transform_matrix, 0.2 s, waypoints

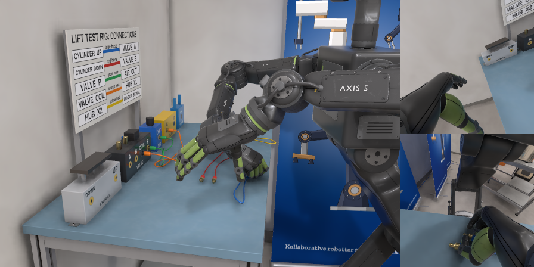R 282 -122 4, -18 -38 -91, -89 46 -2, 6, tips 20 32 104, 18 64 107, 7 43 74, -10 41 66, -21 39 60. L 432 342 204, 14 -21 -97, -99 0 -14, 96, tips 15 12 123, 21 -106 124, 4 -106 125, -13 -107 122, -28 -104 102. Base. Camera 449 1017 487, 1 -96 -29, -100 -1 0
right matrix: -0.429 -0.886 -0.177 0.282 -0.799 0.464 -0.383 -0.122 0.421 -0.023 -0.907 0.004; gripper: 0.006; thumb: 0.020 0.032 0.104; index: 0.018 0.064 0.107; middle: 0.007 0.043 0.074; ring: -0.010 0.041 0.066; little: -0.021 0.039 0.060
left matrix: -0.029 -0.990 0.136 0.432 -0.978 0.000 -0.207 0.342 0.205 -0.139 -0.969 0.204; gripper: 0.096; thumb: 0.015 0.012 0.123; index: 0.021 -0.106 0.124; middle: 0.004 -0.106 0.125; ring: -0.013 -0.107 0.122; little: -0.028 -0.104 0.102
base: 0.000 0.000 0.000

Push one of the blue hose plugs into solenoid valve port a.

right matrix: -0.421 -0.885 -0.198 0.281 -0.801 0.466 -0.375 -0.125 0.424 0.001 -0.905 -0.008; gripper: 0.003; thumb: 0.017 0.034 0.106; index: 0.018 0.059 0.107; middle: 0.006 0.043 0.074
left matrix: -0.029 -0.991 0.134 0.433 -0.978 0.000 -0.206 0.341 0.204 -0.137 -0.969 0.204
